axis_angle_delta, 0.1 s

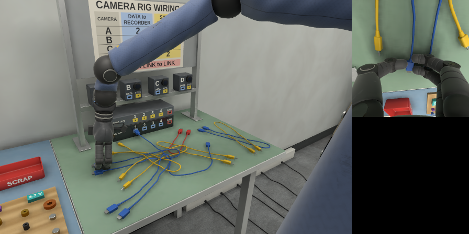R 819 179 805, -1 16 -99, -99 16 4, 9, tips 0 -18 158, 15 11 160, -15 16 160. Base. Camera 63 336 1296, 78 -50 -38, -53 -85 2

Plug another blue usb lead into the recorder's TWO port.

position: 0.0 0.0 0.5; gripper: 0.0; thumb: 0.0 0.3 -0.1; index: 0.0 -0.1 -0.1; middle: 0.0 -0.2 -0.1
